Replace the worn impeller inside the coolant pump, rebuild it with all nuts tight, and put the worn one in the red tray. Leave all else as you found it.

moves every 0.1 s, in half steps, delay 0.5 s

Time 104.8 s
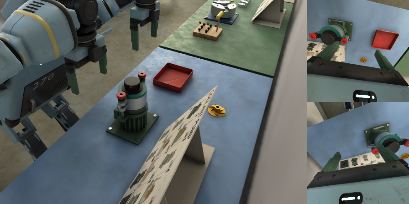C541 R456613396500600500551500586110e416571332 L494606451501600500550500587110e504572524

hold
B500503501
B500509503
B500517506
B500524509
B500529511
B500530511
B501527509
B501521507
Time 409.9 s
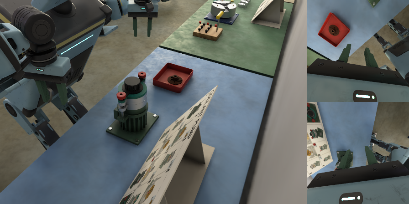C541 R436617378500600500401500517042e380582328 L490615483499600500400499491042e515589550

hold
hold
hold
hold
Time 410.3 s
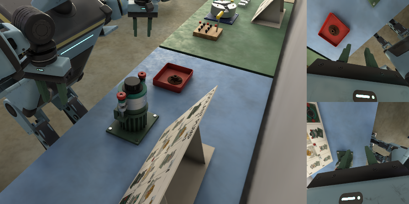C541 R436617378500600500401500517042e380582328 L490615483499600500400499491042e515589550

done
